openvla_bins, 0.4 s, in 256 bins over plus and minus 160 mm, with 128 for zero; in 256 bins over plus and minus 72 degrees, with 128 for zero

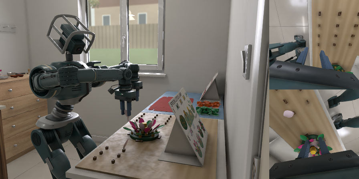R -45 124 1240, 3 98 21, -77 -11 63, 31. L -4 65 1610, 1 99 17, 84 9 -53, 41. Base. Camera 496, 0 -99 -17

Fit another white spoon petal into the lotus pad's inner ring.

154 117 167 128 203 143 61 128 128 128 128 128 128 95 128 128 128
